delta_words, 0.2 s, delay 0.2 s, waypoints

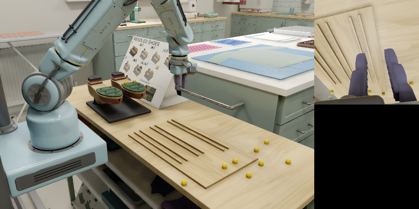R 78 344 1047, 0 100 -1, 80 1 60, 23. Base. Camera 1258, 0 37 93, 100 1 0

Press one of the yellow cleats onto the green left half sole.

R right 82 down 13 near 51 tipaway 0 B500500500
